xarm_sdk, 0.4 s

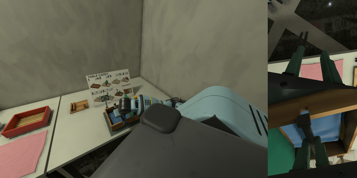R 440 -356 82, 46 -18 -87, 36 93 0, 11. L 407 322 267, 0 0 -100, 69 73 0, 33. Base. Head -50 33. Camera 71 -68 611, 54 -64 -55, -77 -64 0
right.set_servo_cartesian([439.7, -355.8, 81.8, -179.9, 29.9, 158.8])
right.set_gripper_position(83)
left.set_servo_cartesian([406.6, 321.9, 266.9, 179.7, 0.1, 136.6])
left.set_gripper_position(253)
base.move(0.0, 0.0, 0.0)
head.move(-50.0, 33.1)

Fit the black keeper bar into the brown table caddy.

right.set_servo_cartesian([439.2, -355.2, 80.3, -179.9, 29.9, 158.8])
right.set_gripper_position(0)
left.set_servo_cartesian([406.6, 321.9, 267.1, 179.8, 0.1, 136.6])
base.move(0.1, -0.2, 0.0)
head.move(-49.9, 33.0)
